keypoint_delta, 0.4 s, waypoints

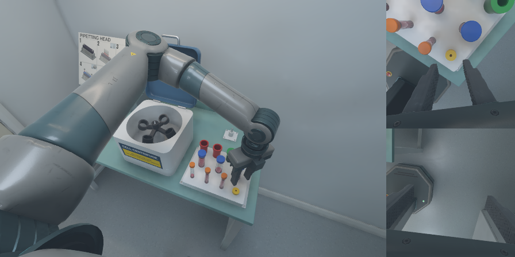R 534 210 104, 0 100 0, 94 0 -35, 128. L 166 547 293, 0 100 0, 92 0 39, 44. Base. Head 21 45. Camera 690, 0 71 70, 100 0 0

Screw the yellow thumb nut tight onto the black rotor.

R500500500500500500500500500 L500595500500500499500500499 B500500500
